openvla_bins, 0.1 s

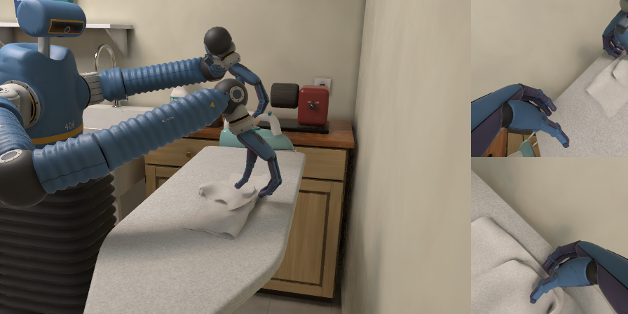R 38 75 1064, -22 92 33, 94 28 -17, 49, tips 15 10 144, 23 74 142, 6 74 142, -11 74 138. L 30 -140 1316, -4 96 29, -97 -11 22, 50, tips 15 -9 144, 23 -74 142, 6 -74 142, -11 -74 137. Camera 1294, 2 -96 -29

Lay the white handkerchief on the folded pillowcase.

129 126 127 128 128 128 107 128 128 128 128 128 128 128 128 128 128 128 128 128 128 128 128 128 128 109 128 128 128 128 128 128 128 128 128 128 128 128
